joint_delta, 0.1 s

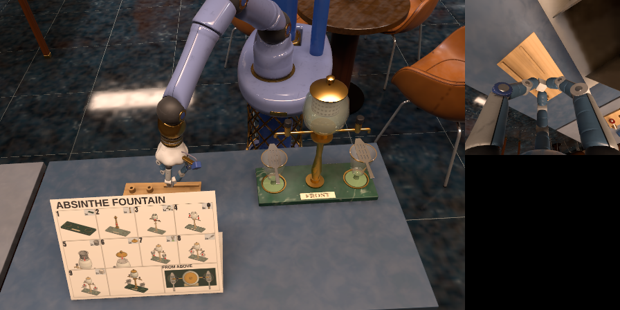R joints 21 44 -4 87 -3 41 36, 570 -244 156, 10 -13 -99, 53 -83 17, 17, tips 0 -17 146, 14 8 146, -15 8 146. Torso joints 589. Base. Camera 1267 106 1065, -66 -15 -74, -17 98 -5

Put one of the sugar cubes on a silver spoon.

R442474481516510531585485t500502499i496498498m503499499
